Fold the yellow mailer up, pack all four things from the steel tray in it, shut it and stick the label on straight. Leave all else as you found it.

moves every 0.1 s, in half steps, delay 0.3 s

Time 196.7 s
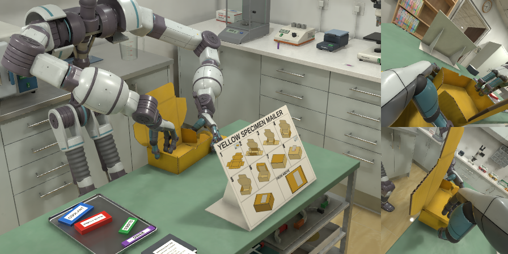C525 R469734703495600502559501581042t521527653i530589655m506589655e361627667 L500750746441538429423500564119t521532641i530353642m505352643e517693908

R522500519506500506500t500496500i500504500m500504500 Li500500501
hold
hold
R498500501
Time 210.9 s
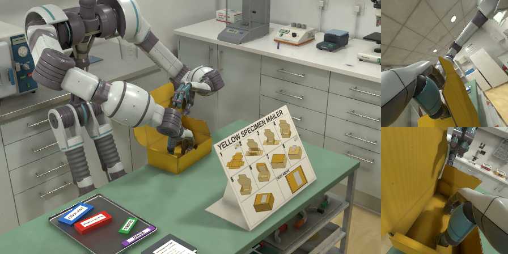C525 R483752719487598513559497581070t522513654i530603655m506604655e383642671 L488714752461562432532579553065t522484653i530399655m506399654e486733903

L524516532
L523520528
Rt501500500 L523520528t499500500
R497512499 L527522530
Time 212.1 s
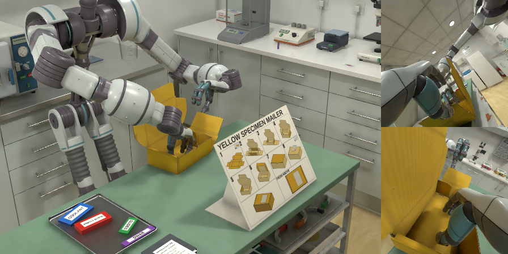C525 R482750719486598513559498581057t522520653i530596655m506597655e383640671 L508722775457562435535578551066t521485653i530399655m506399654e485728913

R498502497t500509500i500495500m500495500 L530528509
R498502497t500508500i500494500m500495500 L529528504502500499500
Rt500503500m500496500 L526530499
R499504498t500499500i500498500m500499500 L521528496503500498500
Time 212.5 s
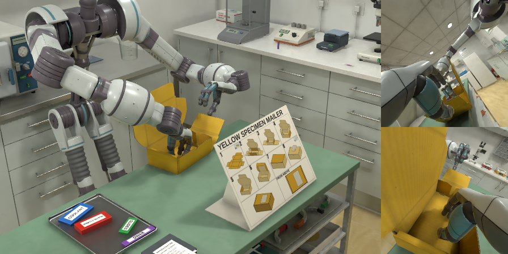C525 R482750717486598512559498581031t522531653i530582655m506583655e383640671 L515726780454563437537578551066t521485653i530399655m506399654e487728912

R499506498t500505499i500496499m500498499 L513528491
R497508499t500501500i500499500m500499500 L509524489
R498512501t500502500i500498500m500499500 L503524486e503504486
R498514501t499499500i500502500 L503522486500500500500e504504488
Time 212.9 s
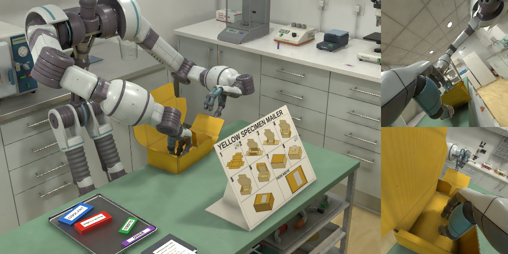C525 R482750717486598512559498581023t522536653i530578655m506580655e383641671 L520732779455564438538577552066t521485653i530399655m506399654e488728909

R500514500 L501518487
R500516500 L502514492
L501506494
Rm499503502
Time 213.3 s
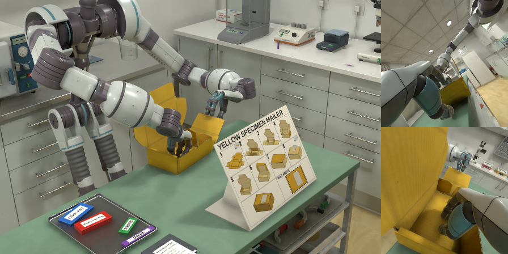C525 R482752717486598512559498581020t521538653i530577654m506578653e383642671 L521736777455564438538577552066t521485653i530399655m506399654e489730906

Rt500504499i500498499m500502501
Rt501508498i500495499m500501501
Rt501511498i500494499m500499501
Rt501510498i500494499m500499501 L501494497
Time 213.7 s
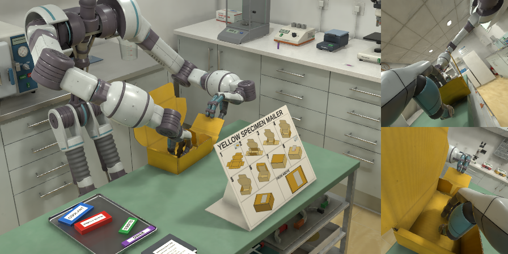C525 R482752717486598512559498581020t521537653i530578654m506577653e383642671 L521737776455564438538577552066t521485653i530399655m506399654e489730905

L499482496
Rt499490503i500506502m499503503 L498470494
Rt499488503 L498466494
Ri500506501m499504504 L503472501
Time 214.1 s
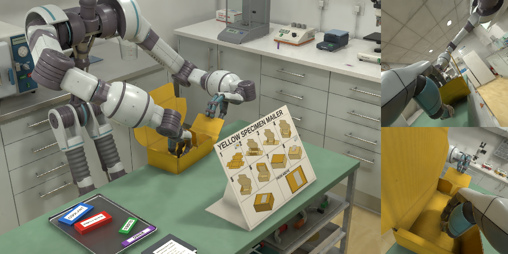C525 R482752718487598513559498581005t522549651i530571653m506576652e383642671 L521737776455564438538577552066t521485653i530399655m506399654e489730905

L511486512
Rt500497500m499504504 L519496521
L523502528
Rm499505504 L525506527
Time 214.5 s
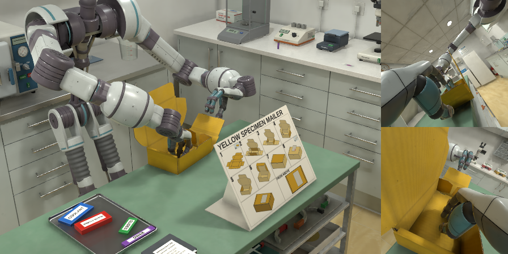C525 R482752717487598513559498581018t522539653i530578655m506577653e383642671 L521730776455565438538576552066t521485653i530399655m506399654e490728906

Rt500501500 L520512523e503490512
Rt500501500m499507503 L516520516
L512528511
Rm499507504 L509534506
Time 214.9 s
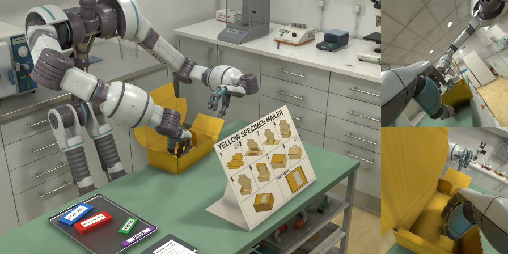C525 R482752717487598513559497581020t521537653i530578654m506576654e382642671 L525731782455564438538577552066t521485653i530399655m506399654e490727909

L504534499
Rm500508504 L501532497
L498526494
L499518496
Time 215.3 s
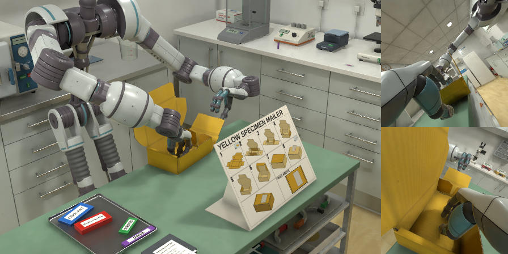C525 R482752717487598513559497581019t522538653i530578654m506577654e382642671 L527736784455564438538577552066t521485653i530399655m506399654e489728908

Rm499509504
hold
hold
L501506497503500498500
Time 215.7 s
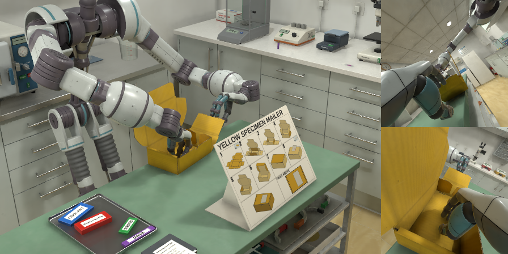C525 R482752717487598513559497581020t522538653i530578654m506577654e382642671 L526741783455564438538577552066t521485653i530399655m506399654e488729907

L499510496508500494500
Rm499510505 L497512492510500493500
L495510489510500493500
L489506481
